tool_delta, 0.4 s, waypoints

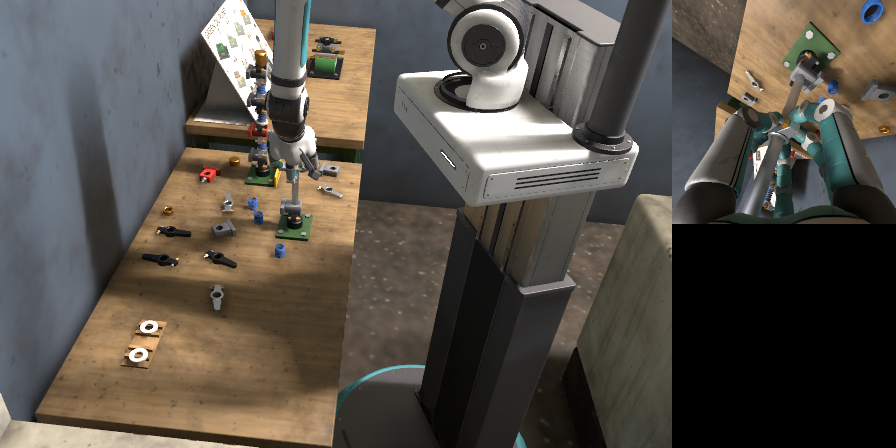R -51 749 1227, 5 86 51, -92 -15 35, 22, tips 0 -15 146, 22 -7 144, 10 11 146, -16 22 146, -26 -8 146. Base. Camera 937, 3 60 80, 100 -6 0

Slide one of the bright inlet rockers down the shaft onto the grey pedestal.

R535487560500500500485t500503499i500500500m493495496r504494498l507502497 B500500500
